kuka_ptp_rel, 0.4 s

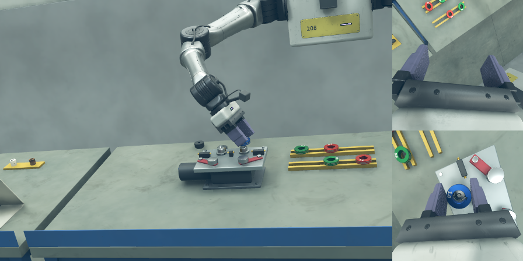R joints 83 39 -98 60 -56 59 -67, 677 -261 126, 14 55 -82, 97 -24 0, 43. L joints 90 41 -48 108 103 -99 -147, 475 154 477, 19 -47 -86, -65 -72 25, 94. Torso joints 410. Camera 2086 7 710, -90 -26 -35, -22 96 -16

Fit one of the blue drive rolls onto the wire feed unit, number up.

R: PTP_REL {A1 -1.47, A2 -0.64, A3 0.27, A4 -1.20, A5 0.02, A6 -0.68, A7 -1.12}
R: GRIP(34.1)
